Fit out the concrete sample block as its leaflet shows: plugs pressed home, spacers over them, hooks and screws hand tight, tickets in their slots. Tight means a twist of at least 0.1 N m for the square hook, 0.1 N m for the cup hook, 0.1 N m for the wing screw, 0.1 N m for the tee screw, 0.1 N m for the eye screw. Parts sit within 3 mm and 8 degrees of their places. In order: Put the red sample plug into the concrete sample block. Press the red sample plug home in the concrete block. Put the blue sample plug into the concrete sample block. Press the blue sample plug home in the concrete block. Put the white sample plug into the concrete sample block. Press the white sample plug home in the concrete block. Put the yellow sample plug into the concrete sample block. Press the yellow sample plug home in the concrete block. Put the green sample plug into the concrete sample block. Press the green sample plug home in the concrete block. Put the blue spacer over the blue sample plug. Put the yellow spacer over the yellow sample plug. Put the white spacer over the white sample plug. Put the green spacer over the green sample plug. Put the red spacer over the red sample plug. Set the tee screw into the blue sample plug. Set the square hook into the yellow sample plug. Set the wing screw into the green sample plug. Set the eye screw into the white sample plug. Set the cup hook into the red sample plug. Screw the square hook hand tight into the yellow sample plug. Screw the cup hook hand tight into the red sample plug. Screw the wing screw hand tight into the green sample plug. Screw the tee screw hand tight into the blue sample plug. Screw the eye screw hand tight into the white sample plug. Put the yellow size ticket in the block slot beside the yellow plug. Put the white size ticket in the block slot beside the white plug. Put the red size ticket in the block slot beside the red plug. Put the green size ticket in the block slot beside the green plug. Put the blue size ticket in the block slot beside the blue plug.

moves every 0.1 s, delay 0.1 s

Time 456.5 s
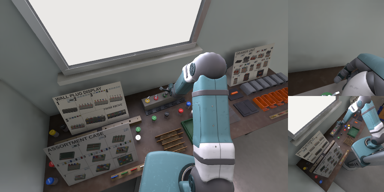C555 R539692396469594514542501591034t515513625i515581625m506544574e546564322

R499493502487482487500
R499494502486480487500
R499495502487480488500
R500495502488481490500
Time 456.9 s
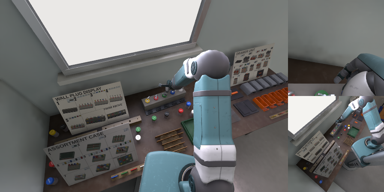C555 R539689396487598489517514598034t515513625i515580625m506544574e545563321

R500496501490485493500
R499497501493489495500
hold
R500500500499498499500
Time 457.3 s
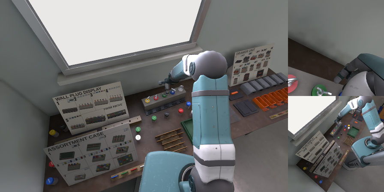C555 R539688396500597475499525597034t515513625i515580625m506544574e544565322

hold
hold
R499506506
R498513512
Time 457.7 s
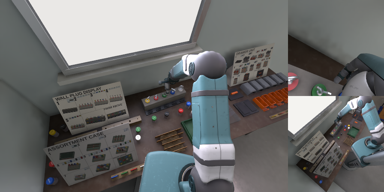C555 R539688396501597474498526597034t515513625i515580625m506544574e544566323

R497519513
R497522511
R498521506
R499518502
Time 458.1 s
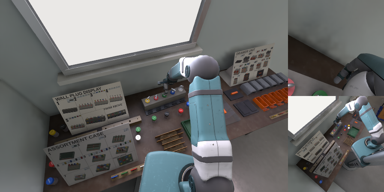C555 R538697401501596474498526596034t515513625i515580625m506544574e544574328

R500513500
R500508500
R500505500
R500505500
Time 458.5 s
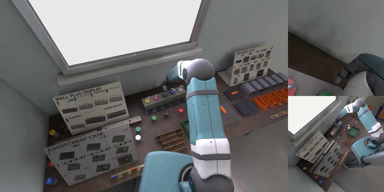C555 R538701402501597474498526597035t515512624i515580625m506544574e544577329

R500504499500500500500
Rt500502500
hold
Rt500503500
hold
R501497498
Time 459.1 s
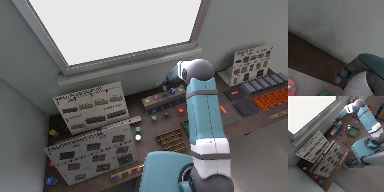C555 R538702402501596474498526596035t515512624i515580625m506544574e544577330

R501491496t501503500
R499488497
R496490498501499500500t500499500
R493495500
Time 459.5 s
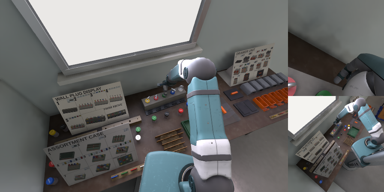C555 R538698401501597474498526597032t515515624i515580625m506544574e543574328

R492499502500498500500
R491500505
R490500507500498500500
R492500510
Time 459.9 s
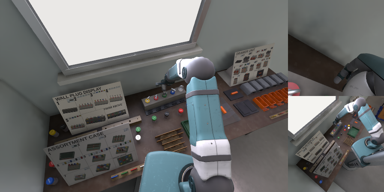C555 R534697402501597474495526597034t515513624i515580625m506544574e541575328

R495499513
R500499513
R505499511500501500500
R506500508
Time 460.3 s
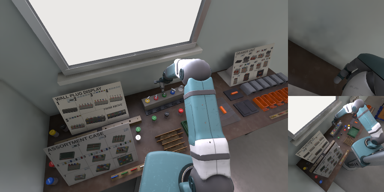C555 R533697407502597474494526596034t515513624i515580625m506544574e541578329

R505500505500501500500
R504500503500501500500
R503500501
R499502498
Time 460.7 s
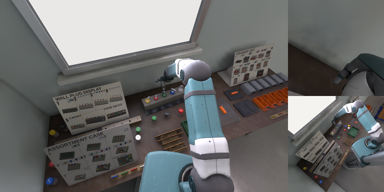C555 R535697409501597474496526597034t515513624i515580625m506544574e542579330

R496503496500499500500
R495505493
R496506491
R498506493
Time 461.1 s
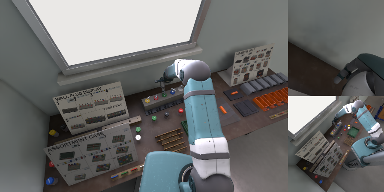C555 R534699407501597474495526596034t515513624i515580625m506544574e541579330

R500506497
R501506498
R501505499
R500505499
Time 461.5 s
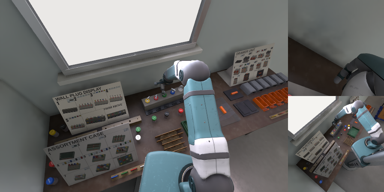C555 R534701406501597474495526596034t515513624i515580625m506544574e541580330

R500506499
hold
Rt500502500
R501502499
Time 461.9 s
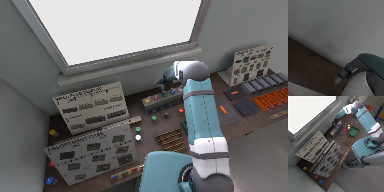C555 R534701406501596473495527596035t515512624i515580625m506544574e541580331

R501497499
R499487500
R498478500502498500500
R499479496505492497500
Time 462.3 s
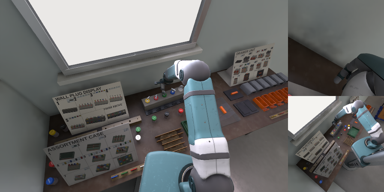C555 R533698405501597474495526596033t515514624i515580625m506544574e541576328

R502484492508487495500
R504488489511483492500
R505492487513481490500
R504495485513480489500
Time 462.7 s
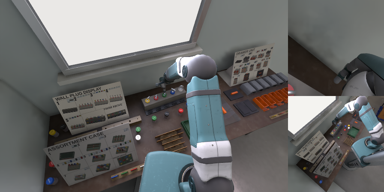C555 R535691402515598489476514596033t515514624i515580625m506544574e541567323

R504497485513481488500t500499500
R505498485513482488500
R504498486512484488500
R504498489509488491500
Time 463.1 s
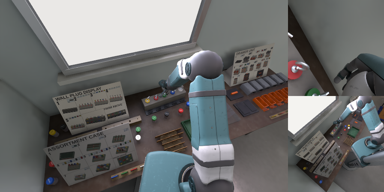C555 R537689397532594515451502587034t515513624i515580625m506544574e541562320

R503499493506492493500
R502500497503496496500
R501500499501499499500
hold
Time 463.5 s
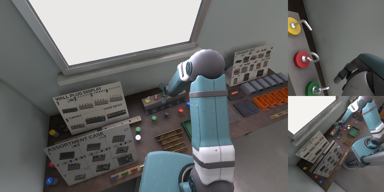C555 R538689395538589526442500582034t515513624i515580625m506544574e541562320

hold
R499503501503496497500t500506500i500494500
R498507502506492493500t500512500i500488500
R497511502508490491500t500512500i500488500
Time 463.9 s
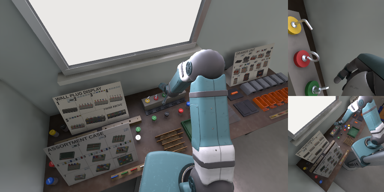C555 R538690395539587530439500579029t515516624i515577626m506544574e540563321

R496513501509489490500t500510500i500494500
R496514500506492493500t500502500i500494500
R497513500503497497500t500502500
R499509500t500499500i500498500
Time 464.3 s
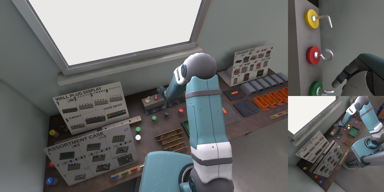C555 R537695396544578544430500571014t515526624i515567626m506544574e539569325

R499503500500500500500t500503500i500497499m500500499
Ri500499500m500500501
Ri500497499m500500499
Ri500497500m500500498
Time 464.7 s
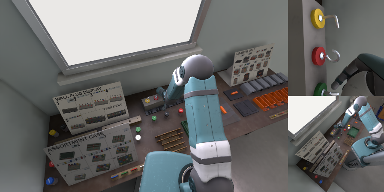C555 R537696396544578544429500571010t515528624i515563625m506544573e539570325

Ri500501500m500500501
Rt499500500i501497500
Ri501496500
Rt500499500i500496500
Rt501500500i500496500
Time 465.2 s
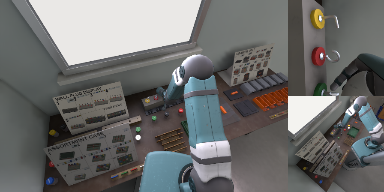C555 R537696396544578544429500571009t515528624i516559625m506543575e539570325

Ri500496500
Ri500496500
Ri500496500
Ri501495500
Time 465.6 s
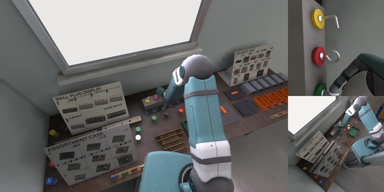C555 R537696396544578544429500571007t515527625i516555626m506543575e539570325

Rt500503499i500498499m500500499
Rt500504499m500500498
Ri500499499m500500497
Rm500500497
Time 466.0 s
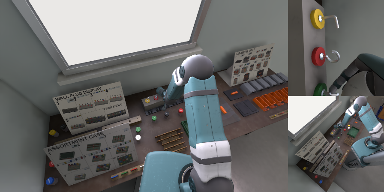C555 R536696396544578544429500571005t515529624i516555625m506544573e538570325

hold
R501500501497503503500
R502499502491510510500
R503499503488515514500
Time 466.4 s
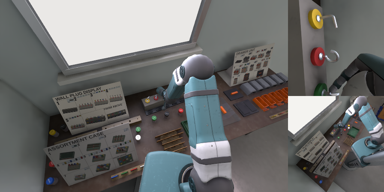C555 R537696396541583537434500575006t515529624i516555626m507544571e539569325

R503499503489516514500
R503500502491516513500
R503500502492516513500
R504500502493516512500t503504500m500500499
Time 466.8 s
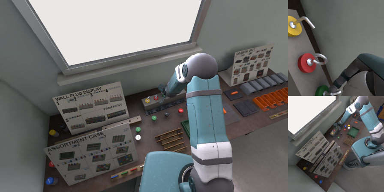C555 R537697396529595515454500589007t513528624i516555626m507544571e540568324

R504500502495516512500
R505501502496517512500
R505502501496517512500t503505499i501496499
R504502501497512508500
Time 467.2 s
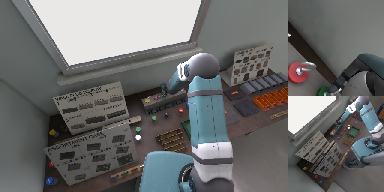C555 R537697397513599503478500598007t512528625i516555626m507544570e542568324

R503502500499506504500
hold
hold
Ri500497499
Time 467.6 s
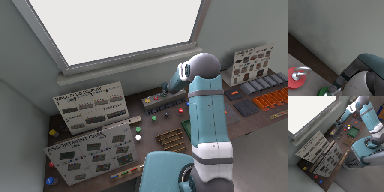C555 R537697397510600502483500599006t511528624i517555626m507544570e542568324

Rt504502500i499502500m500500501
Rt504497500i499510500m500500503
Rt503494500i498516500m500500504
Rt503494500i498516500m500500502
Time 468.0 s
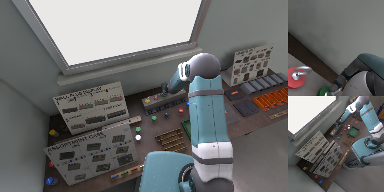C555 R537697397510600502483500599013t514525624i516563625m507543573e542568324

Rt502495500i499512499m500500501
Rt501499500i500503500
hold
R501498500
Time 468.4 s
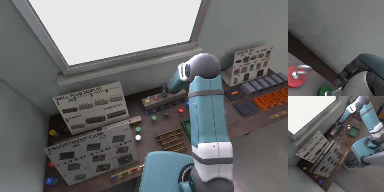C555 R538697397510599502483500599021t515522624i515573625m507543574e543568324

R501490501
R502483502501501500500i500499500
R506484504504505503500
R510490508507510506500
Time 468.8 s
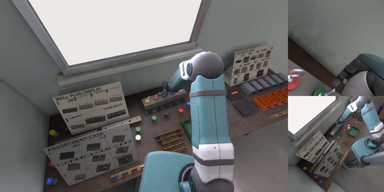C555 R539692398508600504486497599020t515522624i515572626m507543574e544565322

R511500510509511507500
R509509509508509507500
R505515505505505504500
R501517502
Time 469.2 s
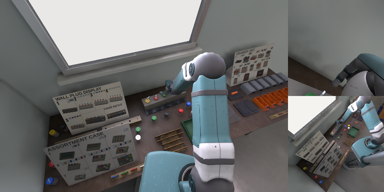C555 R542694402500599514500486599020t515522624i515572626m507543574e545569325

R498514500
R498510499
R499507499
hold
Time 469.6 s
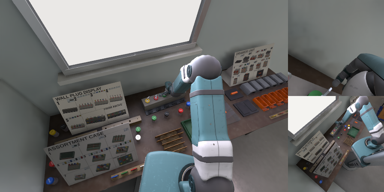C555 R541698402500599515500485599019t514524624i515572626m507543574e545571327

Rt501498501
R500507500
R500505500t502491501i500506500
R501498500t502487501i500509500
R502489500t503485501
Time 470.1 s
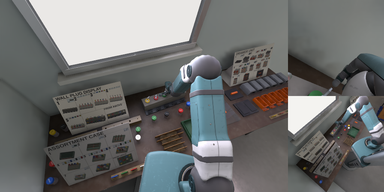C555 R541697402500599514500486599022t514522624i515575626m507543574e545571326

R504478500500501500500t502489500
R506472501498501500500t500499500
R514479502490503500500t499503500
R522488503481504500500
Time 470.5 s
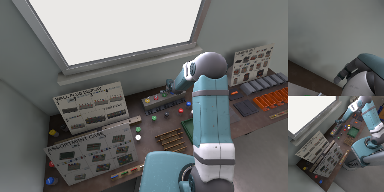C555 R544688402500599511501489599037t516510625i515580626m507543574e547564322

R525493504478505501500t499502500
R524495503480505501500
R519497502484503501500
R513499501489502501500
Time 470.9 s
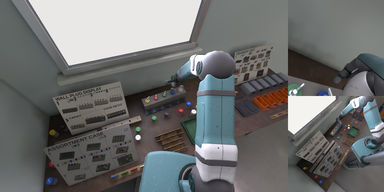C555 R553686402498598482508519598034t515512625i515580626m507543574e551566323

R507500501495501500500
hold
hold
R500500499500500500500
